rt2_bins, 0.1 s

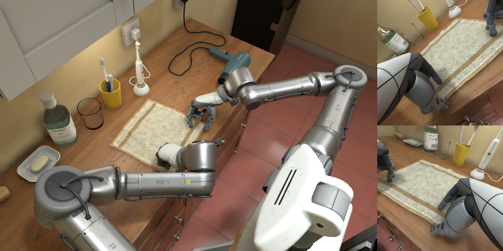R 435 -320 17, -11 39 -92, 96 27 0, 21, tips 14 24 134, 16 76 135, 7 47 81, -11 44 72. L 416 -130 18, 0 0 -100, -100 7 0, 21, tips 14 -25 134, 16 -77 135, 7 -47 81, -11 -43 71. Camera 155 263 877, 29 -53 -80, -83 -55 6

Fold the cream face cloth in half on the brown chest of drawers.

0 128 128 128 128 128 128 208 129 130 129 128 128 128 128 128 128 128 128 128 128 128 128 128 128 128 207 128 126 128 128 129 128 128 128 128 128 128 128
